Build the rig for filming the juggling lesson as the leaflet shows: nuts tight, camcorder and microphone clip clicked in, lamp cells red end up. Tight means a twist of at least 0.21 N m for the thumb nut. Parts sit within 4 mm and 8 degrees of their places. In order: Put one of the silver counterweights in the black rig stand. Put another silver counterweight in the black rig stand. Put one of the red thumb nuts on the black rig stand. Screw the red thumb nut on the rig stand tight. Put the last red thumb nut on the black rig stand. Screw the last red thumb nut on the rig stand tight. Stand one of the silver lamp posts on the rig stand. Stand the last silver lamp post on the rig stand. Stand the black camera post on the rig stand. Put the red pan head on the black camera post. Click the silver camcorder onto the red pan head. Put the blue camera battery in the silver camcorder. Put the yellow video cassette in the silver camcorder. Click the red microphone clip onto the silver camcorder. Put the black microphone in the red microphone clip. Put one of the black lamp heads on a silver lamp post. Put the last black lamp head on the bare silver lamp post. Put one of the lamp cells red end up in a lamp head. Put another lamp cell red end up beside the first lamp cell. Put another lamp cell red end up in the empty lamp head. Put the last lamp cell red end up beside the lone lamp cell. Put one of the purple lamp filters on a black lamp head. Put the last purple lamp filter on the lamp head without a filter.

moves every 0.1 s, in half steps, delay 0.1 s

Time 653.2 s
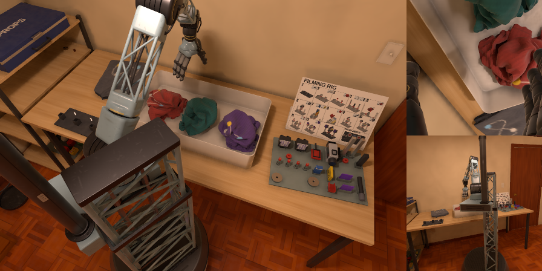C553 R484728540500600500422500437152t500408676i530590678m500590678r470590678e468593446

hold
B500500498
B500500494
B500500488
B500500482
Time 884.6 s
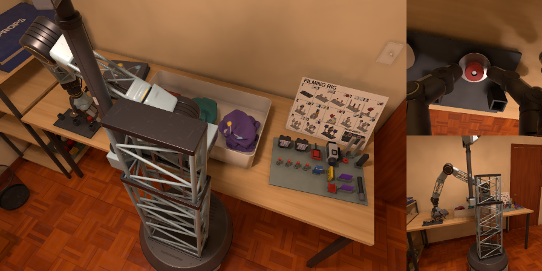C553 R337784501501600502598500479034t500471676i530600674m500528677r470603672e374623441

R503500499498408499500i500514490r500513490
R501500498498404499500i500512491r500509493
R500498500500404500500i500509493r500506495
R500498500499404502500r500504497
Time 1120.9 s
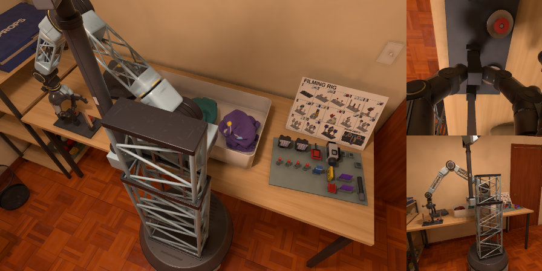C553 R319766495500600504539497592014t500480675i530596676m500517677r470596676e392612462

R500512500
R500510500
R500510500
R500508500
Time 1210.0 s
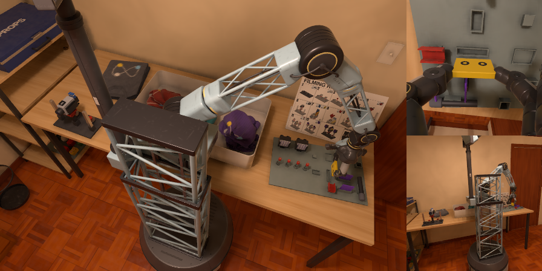C553 R658769412500600502524498597054t500460675i530603673m500537678r470599675e580614411

R498488499
R500476500
R500454500
R499434502
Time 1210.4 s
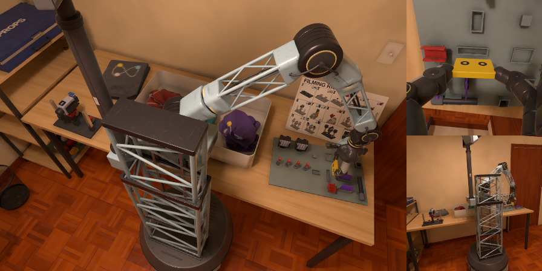C553 R657766412500600502524498597054t500460675i530603673m500537678r470599675e579612411

R497414505
R493400510
R474384521
R451376534
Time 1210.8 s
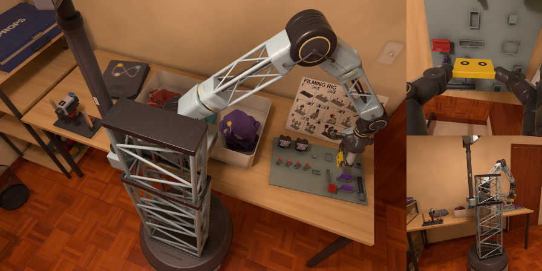C553 R657748413501600502523498597054t500460675i530603673m500537678r470599675e572603412

R420384555
R401400572
R376436587499502502500
R354474596501504503500
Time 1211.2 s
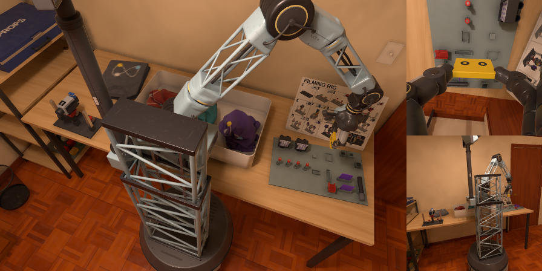C553 R640725425501600502524497597054t500460675i530603673m500537678r470599675e552585416

R340498607
R339502614501502503500
R335500614499502502500
R326504610498504504500
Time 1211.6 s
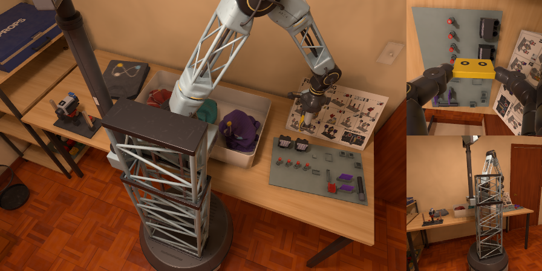C553 R608724447501600503526497597054t500460675i530603673m500537678r470599675e531573423

R324504604
R329502602501502503500
R332498597
R325500592501502503500
